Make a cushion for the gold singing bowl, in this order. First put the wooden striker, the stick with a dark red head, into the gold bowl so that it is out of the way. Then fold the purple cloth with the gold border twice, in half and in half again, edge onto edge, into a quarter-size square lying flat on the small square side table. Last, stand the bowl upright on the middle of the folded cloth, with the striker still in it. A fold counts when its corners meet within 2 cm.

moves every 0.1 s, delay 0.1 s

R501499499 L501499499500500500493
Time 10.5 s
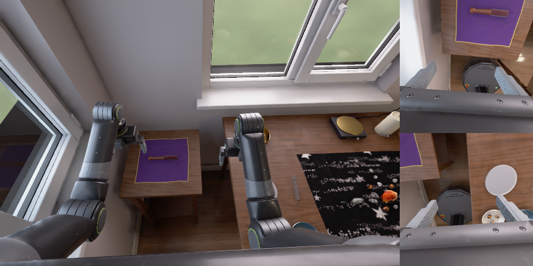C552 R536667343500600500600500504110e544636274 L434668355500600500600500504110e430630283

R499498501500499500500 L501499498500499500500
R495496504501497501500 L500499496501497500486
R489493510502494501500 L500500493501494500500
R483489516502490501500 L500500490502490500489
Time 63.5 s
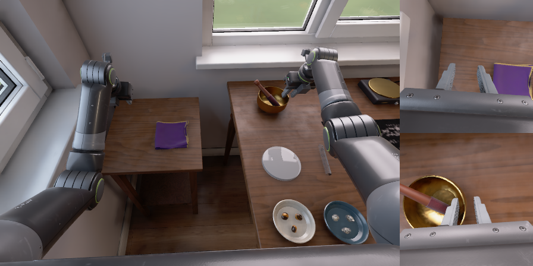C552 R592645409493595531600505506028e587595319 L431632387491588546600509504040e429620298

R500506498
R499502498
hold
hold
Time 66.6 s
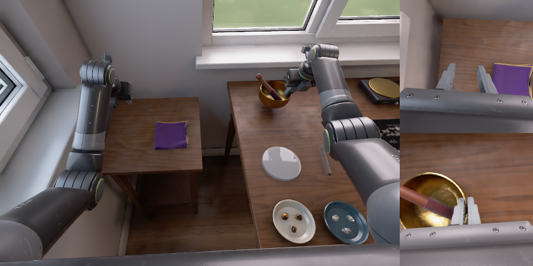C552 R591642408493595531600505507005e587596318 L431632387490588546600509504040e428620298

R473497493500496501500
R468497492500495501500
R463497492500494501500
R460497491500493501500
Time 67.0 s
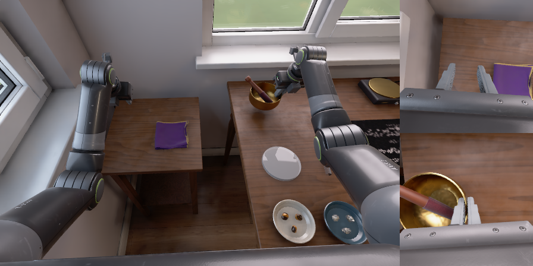C552 R579642406491595530599505514005e583601316 L431632387490588546600509504040e428620298

R458497491500493501500
R458497491500493501500
R458497491500493502500
R459498490500493502500
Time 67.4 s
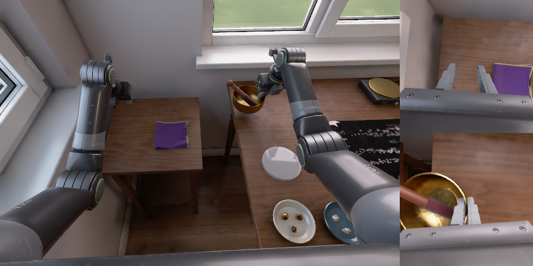C552 R561641403488595529597505524005e575606315 L431632387490588546600509504040e429620298

R459498490500493501500
R459498491500493501500
R458498491500493501500
R458498491500493501500
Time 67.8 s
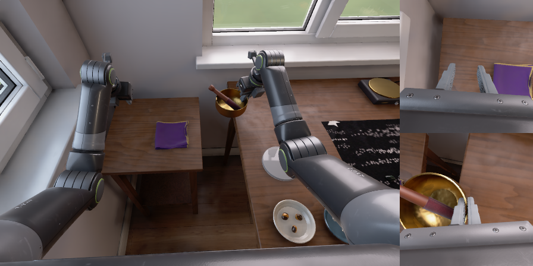C552 R540642399485595528593505536005e561610314 L431632387491588546600509504040e429620298

R459499491499494501500
R460501491499494502500
R460503490500494502500
R460504491500495501500
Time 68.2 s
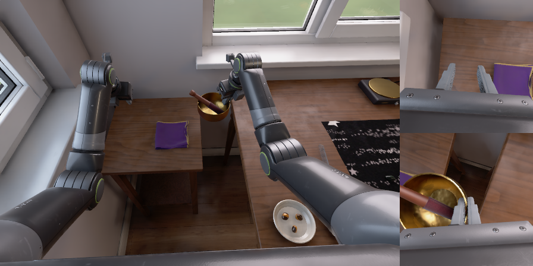C552 R523643395482595526589505544005e550611312 L431632387491588546600509504040e429620298

R460506491500495501500
R461507491500495501500
R461507491500495501500
R462507491500496501500
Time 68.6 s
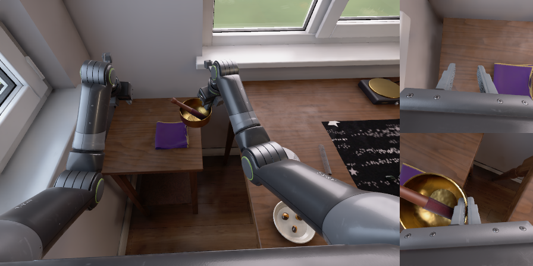C552 R507647393481595525587505550005e541611311 L431632387491588546600509504040e429620298

R463508491499496502500
R465510491499496502500
R470511492500496501500
R475512493500497501500
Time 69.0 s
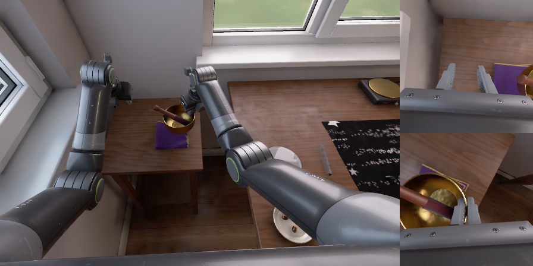C552 R491652390479595523583505555005e531609309 L431632387491588546600509504040e429620298

R482513494500498501500
R488513496
R494512497499499502500
R498511497
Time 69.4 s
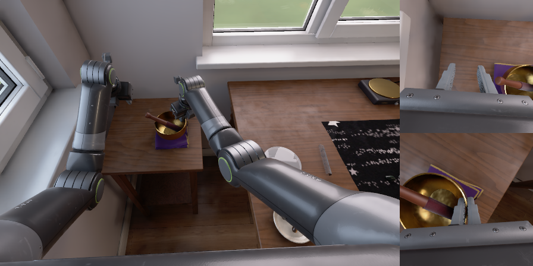C552 R483659388479595523582505557005e526606308 L431632387491588546600509504040e429620298

R501508498
R501505497
R501501498
hold
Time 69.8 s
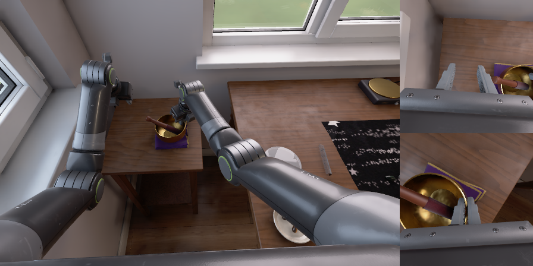C552 R483664388478595522582505557005e526606309 L431632387491588546600509504040e429620298

R501498498
R501498498
hold
R501498498500500500500
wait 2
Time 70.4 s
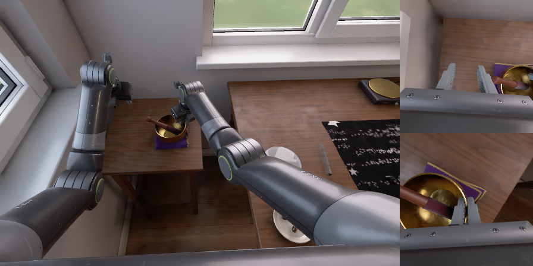C552 R483664388478595522582505557005e526606309 L431632387491588546600509504040e429620298

R501499498500500500521
hold
hold
hold
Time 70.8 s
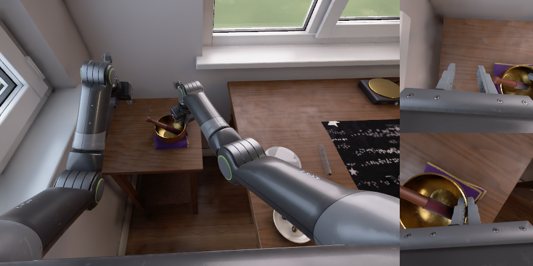C552 R483664388479595523582505557010e526605309 L431632387491588546600509504040e429620298

hold
hold
hold
R502495497
R504490496
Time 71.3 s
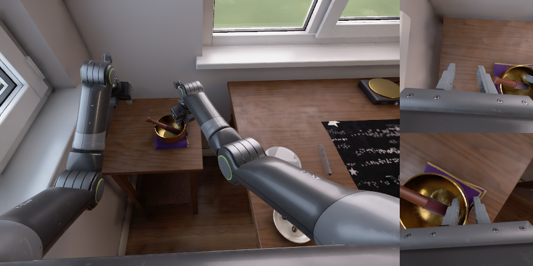C552 R483663388478595522582505557026e526606309 L431632387491588546600509504040e429620298

R506483495
R510476494
R518471493
R526468493
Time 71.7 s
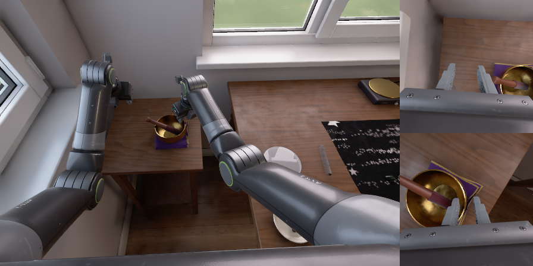C552 R486655386478595523582505558026e527609307 L431632387491588546600508504040e429620298

R535469495
R540471496
R539474497
R534478498
